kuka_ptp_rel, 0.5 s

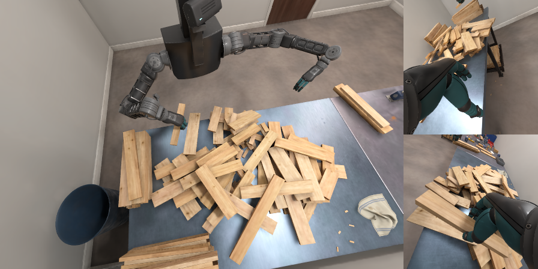R joints 45 51 -20 120 93 -100 -9, 418 -215 1063, -14 -4 -99, 42 90 -10, 31, tips 14 21 125, 21 67 125, 4 67 125, -13 67 122. L joints -38 75 54 75 112 -102 -87, 334 650 977, -1 0 -100, -38 93 0, 83, tips 15 2 124, 21 -96 126, 4 -96 125, -13 -96 122. Torso joints 304. Base. Camera 844 -155 1809, -39 6 -92, 28 96 -6

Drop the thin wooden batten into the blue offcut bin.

R: PTP_REL {A1 0.04, A2 -0.07, A3 -0.08, A4 -0.05, A5 -0.06, A6 0.02, A7 0.01}
R: GRIP(16.6)
L: PTP_REL {A1 -0.01, A2 -0.02, A3 0.06, A4 -0.03, A5 -0.05, A6 -0.08, A7 -0.03}
L: GRIP(83.5)
SET_base({forward -18.2, left -155.7, turn_left 3.66})
